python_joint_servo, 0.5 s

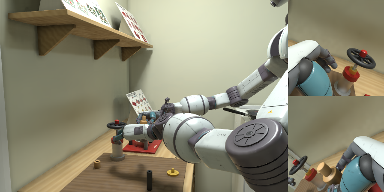R joints 57 45 -54 79 137 -34 -7, 778 -144 131, -13 94 -31, 99 14 0, 15, tips 21 33 153, 23 81 155, 9 56 79. L joints 51 53 -59 114 -2 -41 128, 724 139 134, 45 -68 -58, -86 -50 -9, 84, tips 21 -6 153, 30 -110 154, 6 -110 155. Torso joints 519. Base. Camera 281 1089 457, 37 -92 -12, -93 -37 -1
right.servo_j([1.001, 0.788, -0.938, 1.371, 2.386, -0.597, -0.116])
right.gripper.move(0.015)
right.move_thumb(0.021, 0.033, 0.153)
right.move_index(0.023, 0.081, 0.155)
right.move_middle(0.009, 0.056, 0.079)
left.servo_j([0.891, 0.928, -1.032, 1.988, -0.027, -0.723, 2.241])
left.gripper.move(0.084)
left.move_thumb(0.021, -0.006, 0.153)
left.move_index(0.030, -0.110, 0.154)
left.move_middle(0.006, -0.110, 0.155)
torso.move(0.519)
base.move(0.000, 0.000, 0.000)

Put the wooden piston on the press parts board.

right.servo_j([1.001, 0.788, -0.939, 1.370, 2.385, -0.597, -0.116])
right.gripper.move(0.001)
right.move_thumb(0.022, 0.044, 0.151)
right.move_index(0.024, 0.070, 0.152)
left.servo_j([1.190, 1.018, -1.246, 2.047, 0.435, -0.727, 1.849])
left.gripper.move(0.081)
left.move_index(0.030, -0.109, 0.154)
